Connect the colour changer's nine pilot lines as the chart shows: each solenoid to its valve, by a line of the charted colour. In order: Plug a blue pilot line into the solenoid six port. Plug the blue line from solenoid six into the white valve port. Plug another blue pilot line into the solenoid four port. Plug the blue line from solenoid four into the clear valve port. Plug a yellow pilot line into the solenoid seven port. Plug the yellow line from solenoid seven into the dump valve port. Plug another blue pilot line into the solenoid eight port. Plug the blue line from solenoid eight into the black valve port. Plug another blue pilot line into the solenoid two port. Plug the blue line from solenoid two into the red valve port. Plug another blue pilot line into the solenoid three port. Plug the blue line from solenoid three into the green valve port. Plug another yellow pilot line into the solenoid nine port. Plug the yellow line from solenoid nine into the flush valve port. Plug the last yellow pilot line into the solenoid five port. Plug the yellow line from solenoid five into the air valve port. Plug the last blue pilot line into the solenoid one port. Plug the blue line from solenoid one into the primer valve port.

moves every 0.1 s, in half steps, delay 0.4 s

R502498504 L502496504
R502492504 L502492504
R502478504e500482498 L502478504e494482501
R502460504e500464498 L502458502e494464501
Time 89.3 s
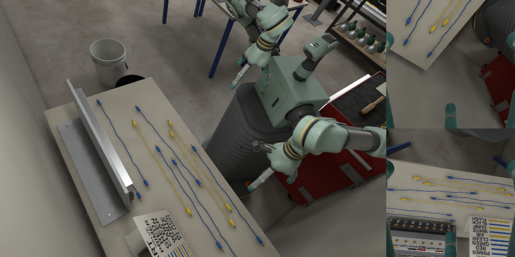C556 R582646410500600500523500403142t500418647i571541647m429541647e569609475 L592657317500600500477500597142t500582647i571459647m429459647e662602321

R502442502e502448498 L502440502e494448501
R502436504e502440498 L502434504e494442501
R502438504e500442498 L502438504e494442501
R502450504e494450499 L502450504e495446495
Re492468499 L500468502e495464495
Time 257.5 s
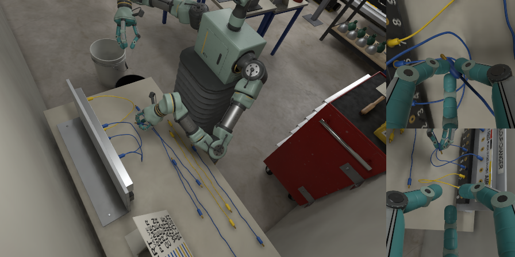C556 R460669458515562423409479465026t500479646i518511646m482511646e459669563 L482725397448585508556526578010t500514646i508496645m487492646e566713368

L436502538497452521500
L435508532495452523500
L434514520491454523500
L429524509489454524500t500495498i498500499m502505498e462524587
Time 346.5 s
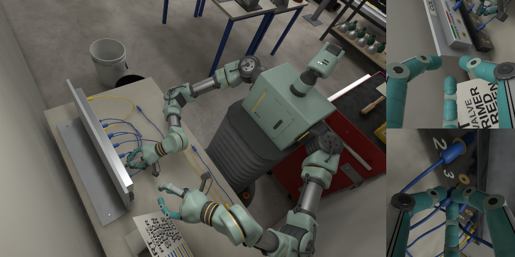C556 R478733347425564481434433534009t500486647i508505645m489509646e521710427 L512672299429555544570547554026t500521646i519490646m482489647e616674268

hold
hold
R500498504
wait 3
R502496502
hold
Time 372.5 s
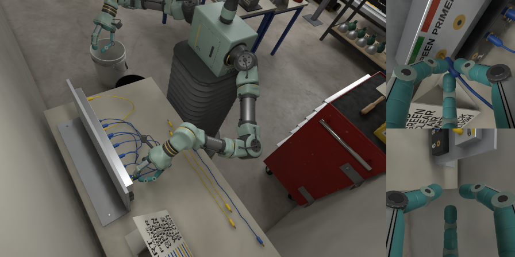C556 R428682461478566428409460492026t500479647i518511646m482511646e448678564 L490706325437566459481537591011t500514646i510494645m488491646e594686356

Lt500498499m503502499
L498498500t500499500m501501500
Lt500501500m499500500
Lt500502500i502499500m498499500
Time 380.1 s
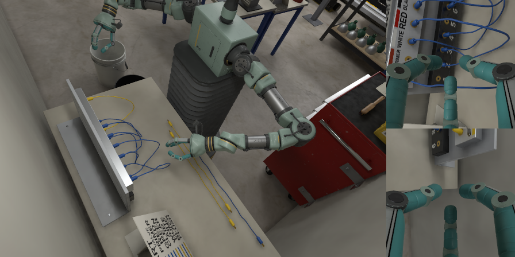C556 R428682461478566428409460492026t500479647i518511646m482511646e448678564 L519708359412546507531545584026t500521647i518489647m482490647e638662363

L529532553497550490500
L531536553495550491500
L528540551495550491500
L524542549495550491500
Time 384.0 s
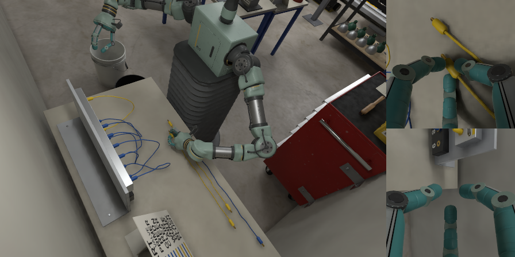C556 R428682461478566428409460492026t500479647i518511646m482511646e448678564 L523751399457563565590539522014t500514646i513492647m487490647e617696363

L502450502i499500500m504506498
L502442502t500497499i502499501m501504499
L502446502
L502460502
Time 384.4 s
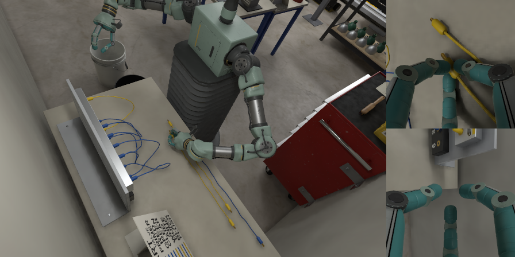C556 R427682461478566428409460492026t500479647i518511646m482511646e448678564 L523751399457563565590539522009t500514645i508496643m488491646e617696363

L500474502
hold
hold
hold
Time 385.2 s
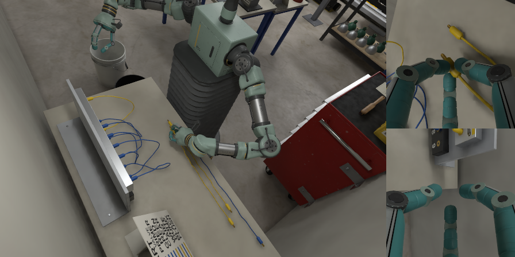C556 R428682461478566428409460492026t500479647i518511646m482511646e448678564 L523740399457563565590539521010t500514646i508495644m488492646e618691361

L434434506498484500500
L423438510498470500500t500496498m501505498
L423448510498460502500
L429456511498452502500
L433462512497448504500
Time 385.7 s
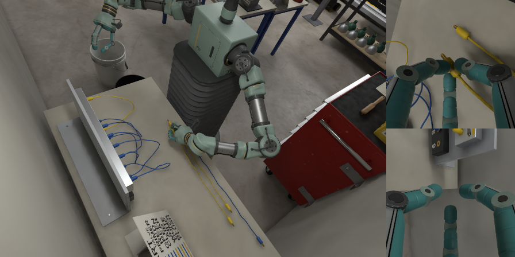C556 R428682461478566428409460492026t500479647i518511646m482511646e448678564 L521736399457563565589539522010t500514646i508495644m488492646e617690360

L437466514496448502500
L439468516496448502500
L439470516498448502500
L439470516496446502500t500497499m504504499
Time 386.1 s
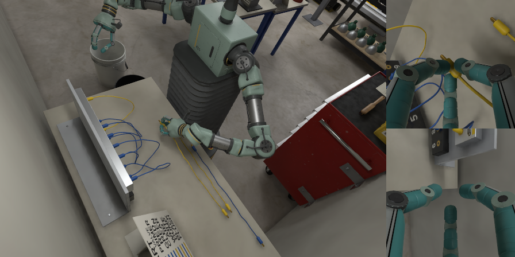C556 R427682461478566428409460492026t500479647i518511646m482511646e448678564 L508728400446564555584539538010t500514646i508496644m486492646e610690359

L438470518498446502500
L438470522496446502500
L438468524496446502500
L441470527496446500500
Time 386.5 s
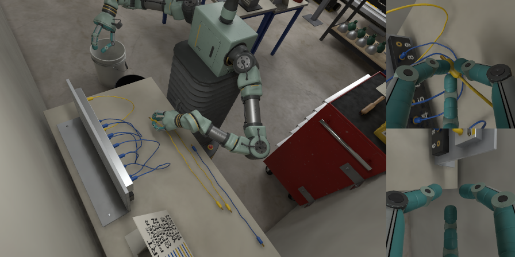C556 R428682461478566428409460492026t500479647i518511646m482511646e448678564 L498723401432564536570541558010t500514646i508496644m486492646e604692358

L441468531498446500500
L442468533498446500500
L444468537498446500500
L446470539496446499500
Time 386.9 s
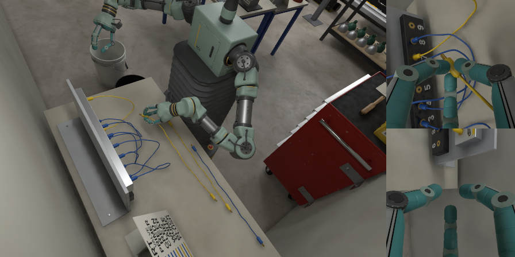C556 R428682461478566428409460492026t500479647i518511646m482511646e448678564 L488719404425564514551543575010t500514646i508496644m487492647e590699361

L447472541496446499500
L445476543496446499500e355534611
L438486538496446500500t500496498i499500500m505504497e375584663
L431502529496448500500t500495498i498501500m506505497e401606690
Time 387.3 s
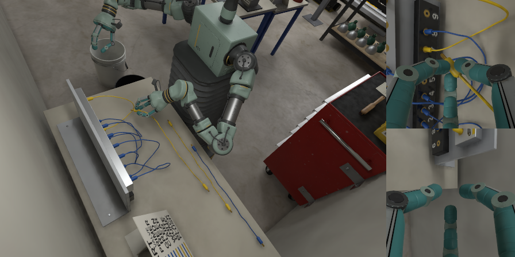C556 R427682461478566428409460492026t500479647i518511646m482511646e448678564 L478715408424565491527543586010t500514646i508496644m487492647e568703367

L419530514498454498500t500494498i497501499e429582660
L407556499498462496500i497502499m506506497e449540609
L398576491498474498500e465508561
L392586487e472496538
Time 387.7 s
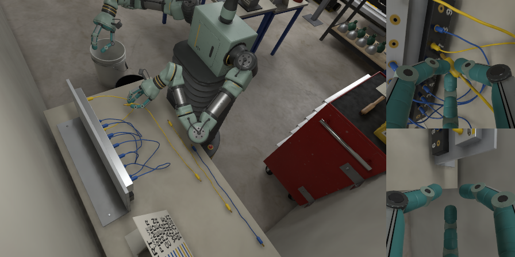C556 R427682461478566428409460492026t500479647i518511646m482511646e448678564 L469712414430565469502545589010t500514646i508495644m487492647e545708383

L396584487m507505496e476494531
L404576490t500496499i501499501m506505497e475488525
L422558492t500497499m505505498
L441540493i502499501m504505498
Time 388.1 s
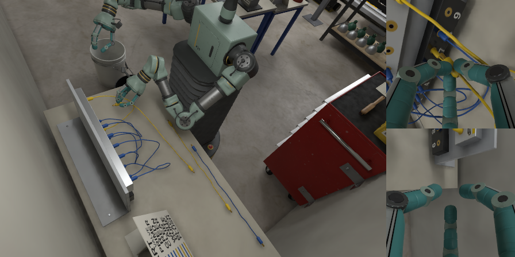C556 R427682461478565428409460492026t500479647i518511646m482511646e448678564 L453720415441566453482546587007t500513646i506497644m488491647e533718406

L465522492m503504498
L483510494t500497499i502499501
Lt500498499m502504498
hold
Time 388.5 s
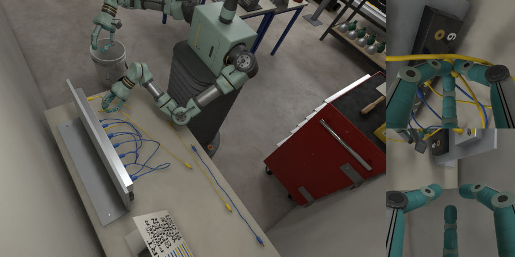C556 R427682461478566428409460492026t500479647i518511646m482511646e448678564 L439731414442565452480546587007t500513647i506497644m489491647e530717410

Li501499501m502504499
hold
Li501499501
hold
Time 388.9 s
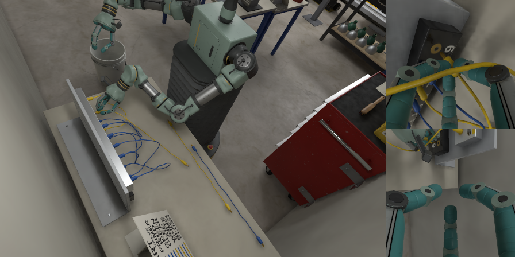C556 R427682461478566428409460492026t500479647i518511646m482511646e448678564 L434734414441565452481546587009t500514647i508496645m489491647e528715410

L504498498
hold
hold
Lm502503499
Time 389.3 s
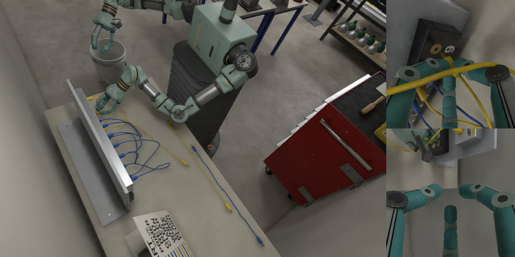C556 R427682461478565428409460492026t500479647i518511646m482511646e448678564 L434734414441565452481546587010t500514647i509495646m488491648e528715410

L504496500
hold
hold
L502494500502498498500
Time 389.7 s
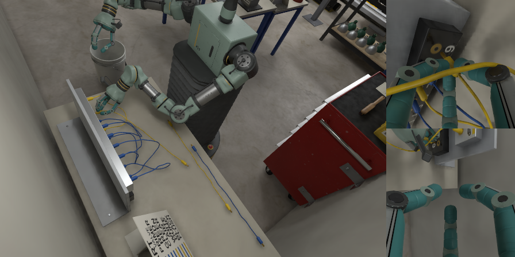C556 R427682461478565428409460492026t500479647i518511646m482511646e448678564 L434734413441565452481546587010t500514647i509495646m488491648e529715410

L500492500503494494500
L498492498505492491500
L498492498505490491500
L498494498505490491500
L498494498503492494500
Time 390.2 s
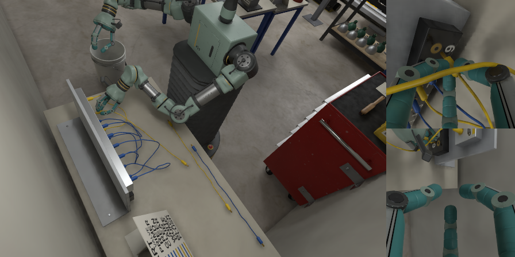C556 R427682461478565428409460492026t500479647i518511646m482511646e448678564 L434734413441565452481546587010t500514647i509495646m488491648e529715410

L500494498
hold
hold
hold
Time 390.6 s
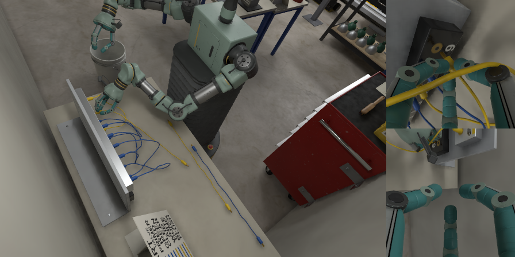C556 R427682461478565428409460492026t500479647i518511646m482511646e448678564 L433734413447569451479545587010t500514647i509495646m488491648e526713413

hold
L498494498
L494492497502498500500
L493492495
L495496495
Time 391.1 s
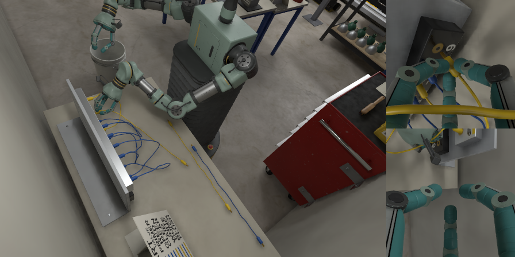C556 R427682461478566428409460492026t500479647i518511646m482511646e448678564 L433733413449570451478545587010t500514647i509495646m488491648e524713414

hold
L500498496
L500498496
L500498496
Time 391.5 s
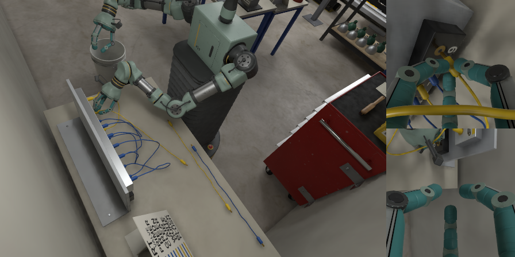C556 R427682461478565428409460492026t500479647i518511646m482511646e448678564 L432733413449571451477544587010t500514647i509495646m488491648e524712415

hold
hold
hold
L506498501
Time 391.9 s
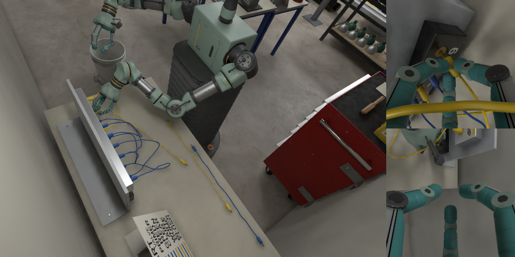C556 R427682461478565428409460492026t500479647i518511646m482511646e448678564 L431733412449571451477544587010t500514647i509495646m488491648e523711414

L511498505
L517496510
L518494514
L516494512
hold
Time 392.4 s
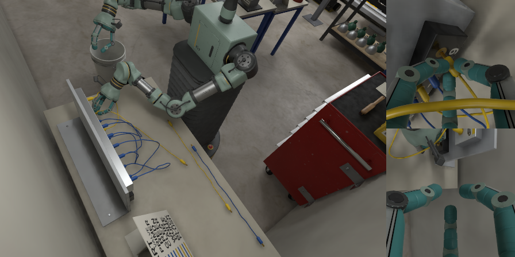C556 R427682461478565428409460492026t500479647i518511646m482511646e448678564 L431733412449571451477544587010t500514647i509495646m488491648e523711414

hold
hold
hold
L498498496
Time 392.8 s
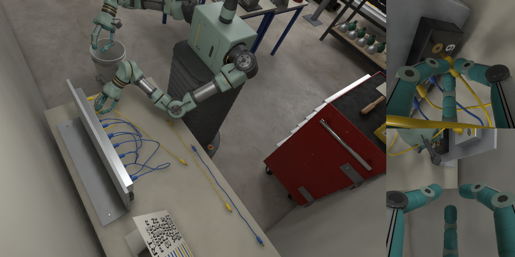C556 R427682461478565428409460492026t500479647i518511646m482511646e448678564 L433733414449571451477544587010t500514647i509495646m488491648e524713415

L493498491e491484489
L491498489
L493498489
L495498491
L497498494
L499498494
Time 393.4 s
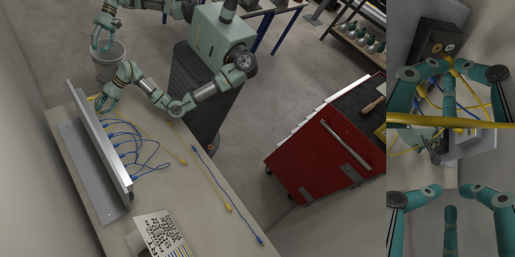C556 R427682461478565428409460492026t500479647i518511646m482511646e448678564 L433733414449571451477544587010t500514647i509495646m488491648e524713415

L501500494
L499498494
hold
L500496498
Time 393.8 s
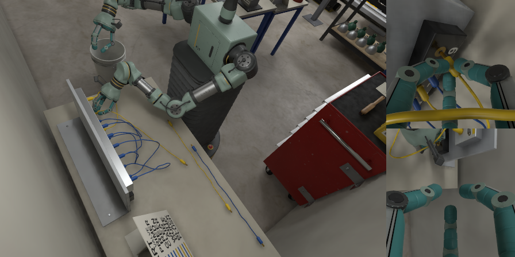C556 R427682461478566428409460492026t500479647i518511646m482511646e448678564 L431733412449571451477544587010t500514647i509495646m488491648e523711414

hold
hold
L506498503
L511498507
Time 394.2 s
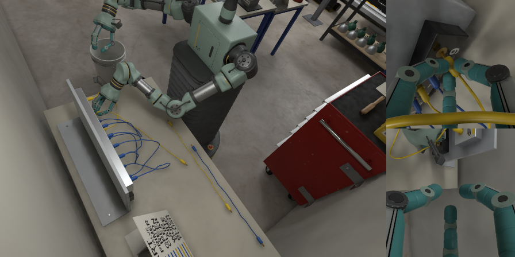C556 R427682461478565428409460492026t500479647i518511646m482511646e448678564 L431733411449571451477544587010t500514647i509495646m488491648e523711414

L515496510
L518494514
hold
hold
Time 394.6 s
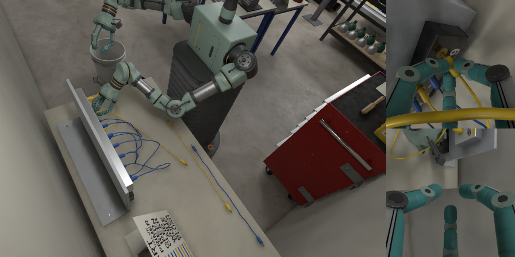C556 R427682461478565428409460492026t500479647i518511646m482511646e448678564 L431733411449571451477544587010t500514647i509495646m488491648e523711414

hold
hold
L500496496
L493496491
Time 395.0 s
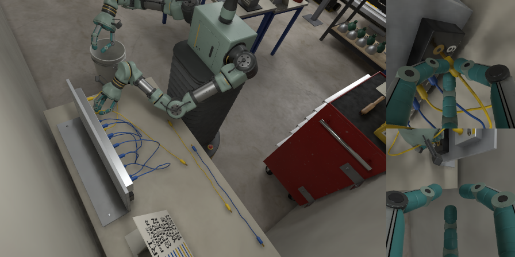C556 R427682461478566428409460492026t500479647i518511646m482511646e448678564 L432733413449571451477544587010t500514647i509495646m488491648e524712415

L493496491
L495498491
L497498494
L499498492
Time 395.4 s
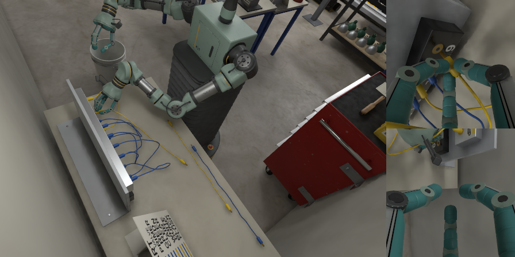C556 R427682461478566428409460492026t500479647i518511646m482511646e448678564 L433733413449571451477544587010t500514647i509495646m488491648e524712415

L499498494
L499498494
hold
hold
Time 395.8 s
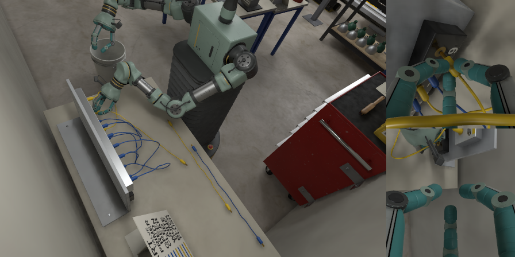C556 R427682461478565428409460492026t500479647i518511646m482511646e448678564 L431733412449571451477544587010t500514647i509495646m488491648e523711414

hold
hold
L502496498
L500496498
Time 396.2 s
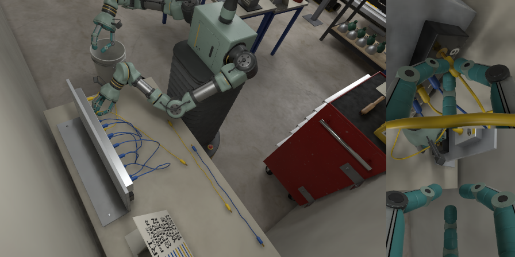C556 R427682461478565428409460492026t500479647i518511646m482511646e448678564 L431733411449571451477544587010t500514647i509495646m488491648e523711414

L498496498
L498498498
hold
hold
hold
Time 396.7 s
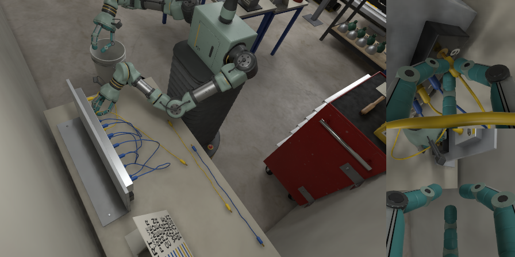C556 R427682461478565428409460492026t500479647i518511646m482511646e448678564 L430733411449571451477544587010t500514647i509495646m488491648e523711414

Lt500498499i501500500
L502496498t500501500i503498501m500501499
Lt500506500i508496501m496499499
Lt500509500i510494500m493497499
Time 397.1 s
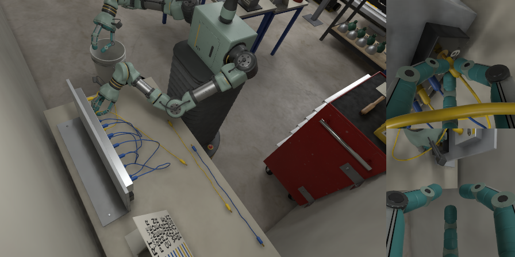C556 R427682461478565428409460492026t500479647i518511646m482511646e448678564 L430733411449571451477544587010t500514647i509495646m488491648e523710414

Li509495500m493497499
Li507496500
Li505497500
hold
L504498500498502502500
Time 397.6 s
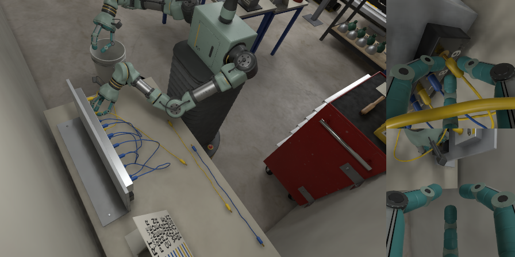C556 R427682461478566428409460492026t500479647i518511646m482511646e448678564 L430733411449571451477544587023t500520647i516491647m484490647e523710414

L508504501492504513500
L515510504485506524500
L519514506480510535500i499500500
L521514505479510541500i498501500e557550475
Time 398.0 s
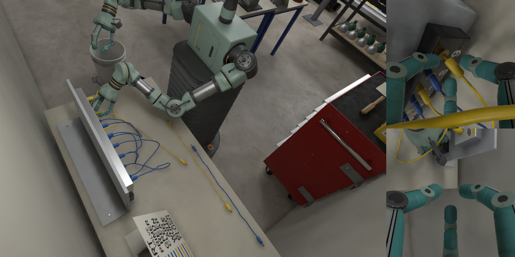C556 R427682461478565428409460492026t500479647i518511646m482511646e448678564 L430733411449571451477544587032t500523647i522487647m480488647e523710414

L521516505479512543500e562554480
L521516507481512541500i498501500e561554490
L515510506486510530500
L511504505
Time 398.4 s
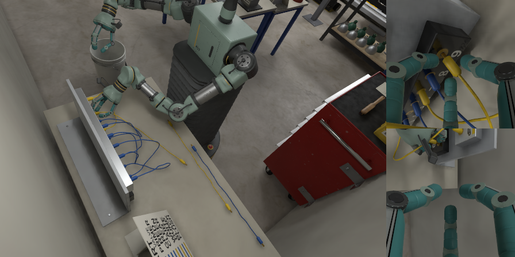C556 R427682461478565428409460492026t500479647i518511646m482511646e448678564 L431735411439560448474548584032t500523647i522487647m480488647e527714411

L504500501497502508500
hold
hold
hold
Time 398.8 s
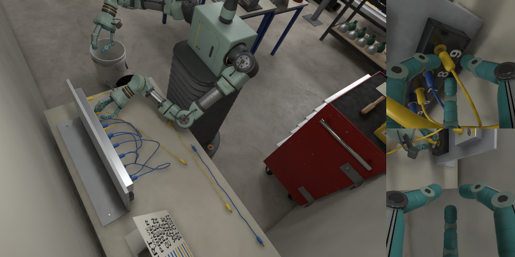C556 R427682461478565428409460492026t500479647i518511646m482511646e448678564 L433737412426541447469550581031t500523647i520488647m480488647e537723409

Lt500494500i496503500m504502500
L506498497e503506508
Lt500494500i496503500m504502500e503506508
Lt500494500i495502500m504503500
Lt500494500i495502500m504503500
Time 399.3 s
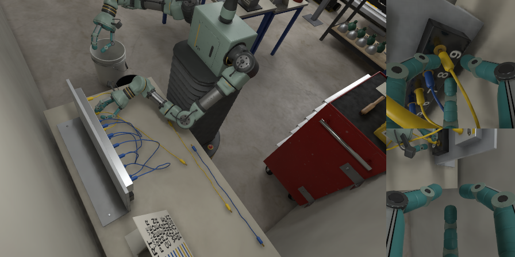C556 R427682461478566428409460492026t500479647i518511646m482511646e448678564 L433737412425539447468550581030t500523647i520488647m480488647e538724409

Lt500494500i495502500m504503500
L500494500t500494500i495503500m505502500
L500492500t500499499i500501499m505502500e497504510
L498490500m505502500
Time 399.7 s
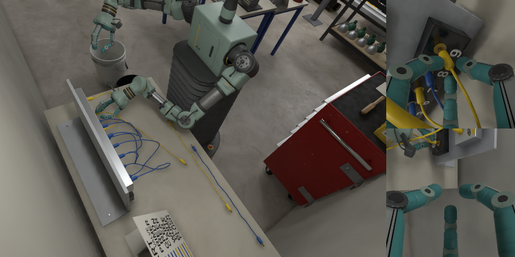C556 R427682461478565428409460492026t500479647i518511646m482511646e448678564 L433737412425539447468550581019t500516647i516491647m484491647e539725409

L498490500m505503500
L496490499m505503500
L494492497t500496498i495503498m504502497
L491494493t500490496i489506495m509505494
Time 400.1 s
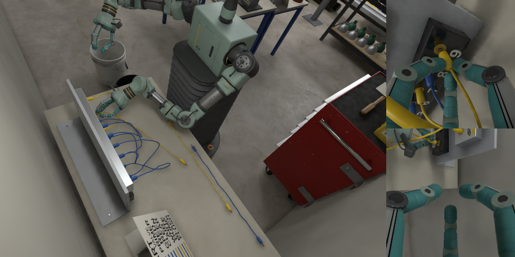C556 R427682461478565428409460492026t500479647i518511646m482511646e448678564 L433737412425539447468550581010t500512648i512492648m489493647e539725410

L489494489t500486493i484509491m515508489
L488496485t500486493i485509491
L486496486i485509491m515509490
L486496484
